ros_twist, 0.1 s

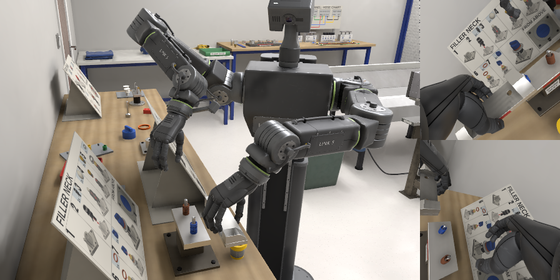R 492 -268 231, 0 -1 -100, 92 -39 1, 40, tips 13 13 105, 20 65 105, 5 65 105, -9 34 56, -18 33 50. L 617 -114 170, 0 -1 -100, -46 89 0, 40, tips 12 -13 105, 18 -65 105, 3 -66 106, -11 -66 102, -23 -61 91. Base. Camera 1243 -27 618, -91 -17 -39, -19 98 1

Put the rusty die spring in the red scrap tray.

right_twist: {linear: {x: -0.008, y: 0.086, z: -0.162}, angular: {x: 0.00, y: 0.00, z: 0.00}}
right_gripper: {position: 0.040}
right_thumb: {thumb_x: 0.000, thumb_y: 0.000, thumb_z: 0.000}
right_index: {index_x: 0.000, index_y: 0.000, index_z: 0.000}
right_middle: {middle_x: 0.000, middle_y: 0.000, middle_z: 0.000}
right_ring: {ring_x: 0.000, ring_y: 0.000, ring_z: 0.000}
right_little: {little_x: 0.000, little_y: 0.000, little_z: 0.000}
left_twist: {linear: {x: 0.006, y: 0.007, z: 0.002}, angular: {x: 0.00, y: 0.00, z: 0.00}}
left_gripper: {position: 0.024}
left_thumb: {thumb_x: 0.000, thumb_y: 0.000, thumb_z: 0.000}
left_index: {index_x: 0.000, index_y: 0.000, index_z: 0.000}
left_middle: {middle_x: 0.000, middle_y: 0.000, middle_z: 0.000}
left_ring: {ring_x: 0.000, ring_y: 0.000, ring_z: 0.000}
left_little: {little_x: 0.000, little_y: 0.000, little_z: 0.000}
cmd_vel: {linear: {x: 0.000, y: 0.000}, angular: {z: 0.00}}
